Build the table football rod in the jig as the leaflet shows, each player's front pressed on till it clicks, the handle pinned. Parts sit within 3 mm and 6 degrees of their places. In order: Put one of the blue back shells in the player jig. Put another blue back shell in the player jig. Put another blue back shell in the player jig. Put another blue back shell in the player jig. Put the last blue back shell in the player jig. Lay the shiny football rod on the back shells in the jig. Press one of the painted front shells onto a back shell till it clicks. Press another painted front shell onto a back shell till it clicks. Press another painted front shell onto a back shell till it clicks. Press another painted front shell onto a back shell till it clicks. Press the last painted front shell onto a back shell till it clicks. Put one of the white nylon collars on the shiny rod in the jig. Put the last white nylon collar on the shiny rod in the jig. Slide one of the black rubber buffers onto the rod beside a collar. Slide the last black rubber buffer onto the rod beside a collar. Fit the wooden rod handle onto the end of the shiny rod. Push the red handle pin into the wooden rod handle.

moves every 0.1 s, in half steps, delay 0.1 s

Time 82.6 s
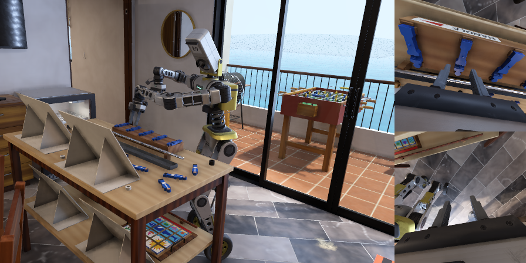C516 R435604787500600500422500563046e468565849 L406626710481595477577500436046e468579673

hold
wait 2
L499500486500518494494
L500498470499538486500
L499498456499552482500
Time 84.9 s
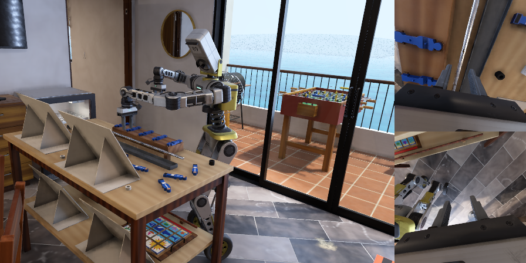C516 R435604787500600500422500563046e468565849 L405624676500600500436500423040e472574651

L498538500
L498556500
L498560500500502502500
L498552500
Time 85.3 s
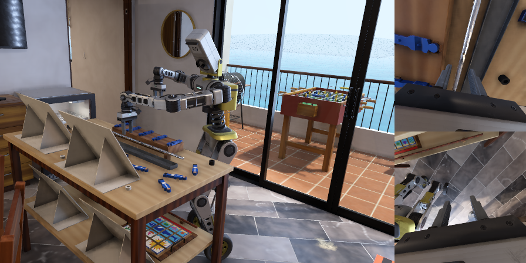C516 R435604787500600500422500563046e468565849 L405633676500600500436500423040e472578652

L498538500
L500520500
hold
hold
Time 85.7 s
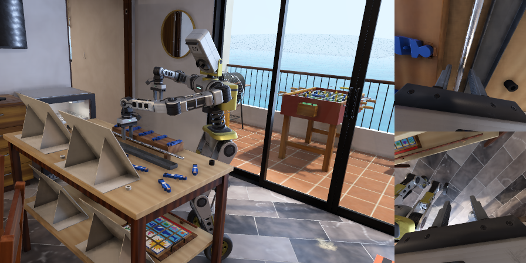C516 R435604787500600500422500563046e468565849 L404639676500600500436500423040e473582653

L500500500
L500502500500500500460e498494500
hold
hold
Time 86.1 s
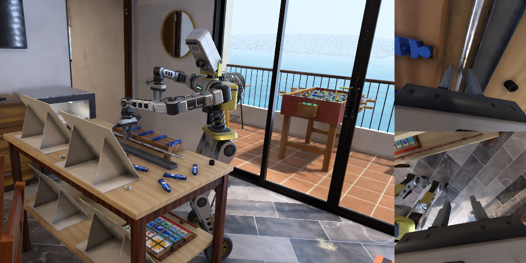C516 R435604787500600500422500563046e468565849 L405640676500600500436500423013e473581652

hold
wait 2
L500476500
L504456506
L522448531
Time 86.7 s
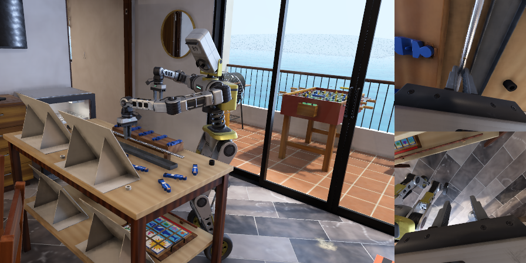C516 R434604787500600500422500563046e468565849 L405637676500600500436500423013e473581652

L547454557500500500500
L558464569
L556474567e505498488
L545484553
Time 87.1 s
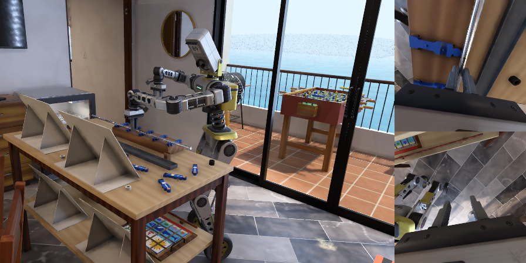C516 R435604787500600500422500563046e468565849 L414629688499600500437499423013e474579648

L530488534
L515492519
hold
hold
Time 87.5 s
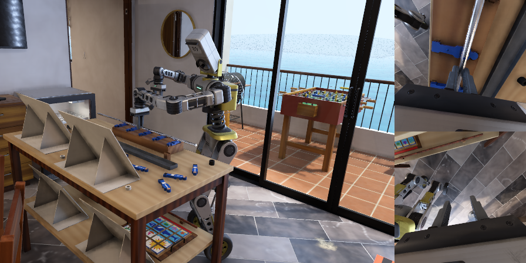C516 R435604787500600500422500563046e468565849 L420627694500600500436499423013e475579648

L500496500
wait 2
L500510500
L500526500
L502528500
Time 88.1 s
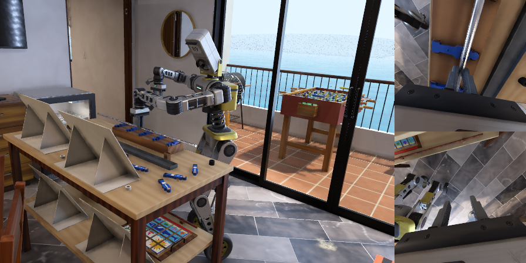C516 R435604787500600500422500563046e468565849 L420630694500600500436500423013e475581648

L502520500
L500514500
L500512500
L500506502
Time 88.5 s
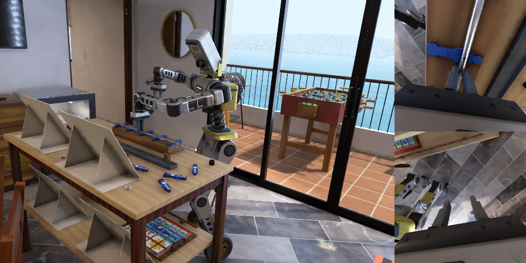C516 R435604787500600500422500563046e468565849 L420635694500600500436500423013e475583648

hold
hold
L502502500500500500523
hold
hold
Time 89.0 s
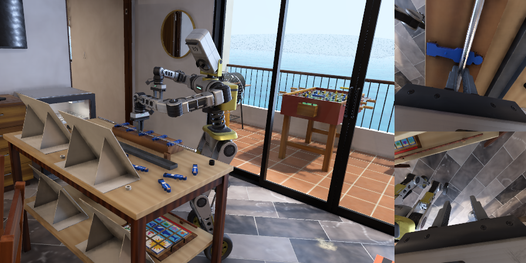C516 R435604787500600500422500563046e468565849 L420635694500600500436499423035e475583648

hold
L500490500
L500472500
L500460500
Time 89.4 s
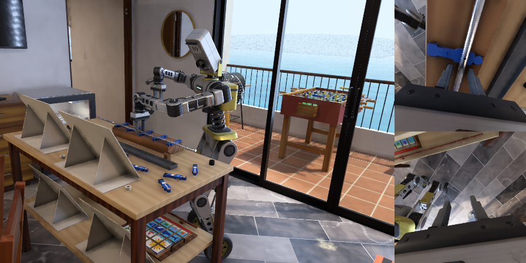C516 R435604787500600500422500563046e468565849 L420634694500600500436499423036e475583648

L500462500
L498472500
hold
hold
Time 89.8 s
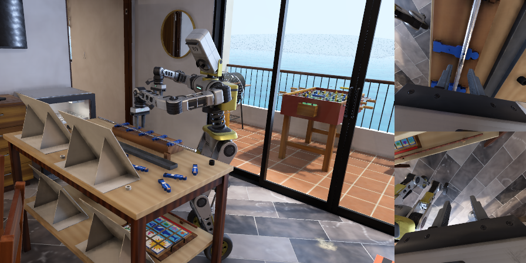C516 R435604787500600500422500563046e468565849 L420627694499600500436499423036e474579648

hold
L517500481498504500516
L536500460498510500500
L554500437496516500500e540498432
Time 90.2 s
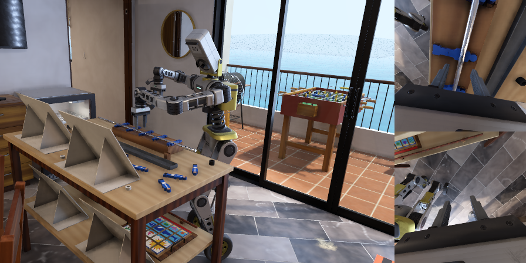C516 R435604787500600500422500563046e468565849 L423627690499600499434499425052e477580643

L567500422494518498500e553494421
L573500412492520498500
L575500410492522498500
L577500410492522498500
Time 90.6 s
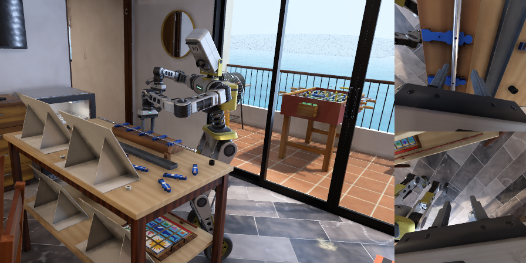C516 R435604787500600500422500563046e468565849 L436627675499600494425496434052e486579630

L577500410492522498500
L575500410492522498500
L575500410492522496500
L575500410492522496500
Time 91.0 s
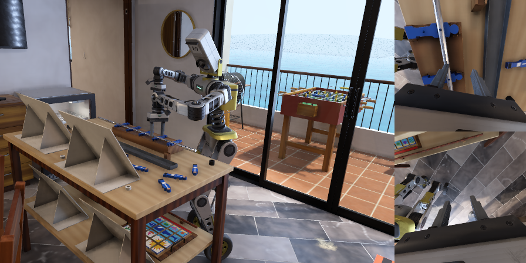C516 R435604787500600500422500563046e468565849 L455627653499599488414494450052e509577612

L575500412492522496500
L575500412492522496500
L575500412492522496500
L575498410492520496500
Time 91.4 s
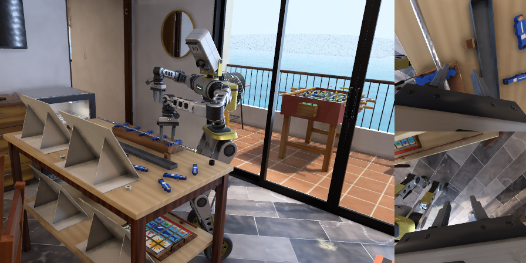C516 R435604787500600500422500563046e468565849 L471627634500599483406494465052e532574605

L575498410492520496500
L575500412492522496500
L575500412492522494500
L575502412492522494500
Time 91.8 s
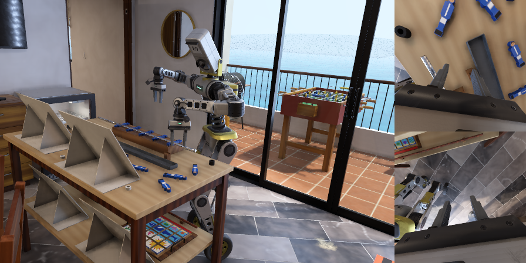C516 R435604787500600500422500563046e468565849 L485627617499598478402495479052e551569605

L575506412490520495500
L573512416492520496500
L564518424492520494500e563484526
L547518443494514496500
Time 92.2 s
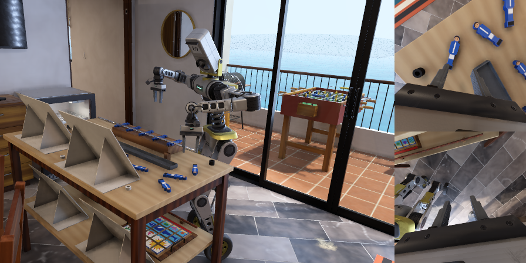C516 R435604787500600500422500563046e468565849 L503629597500596472400499496052e573562612

L528516466496508498500
L515510483498504498500
hold
hold
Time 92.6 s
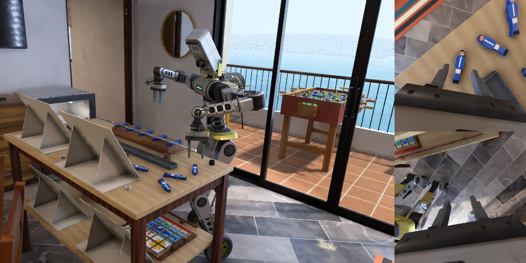C516 R435604787500600500422500563046e468565849 L506631592500596471400500500052e576561613

hold
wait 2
L500518500
L498538500
L498554500
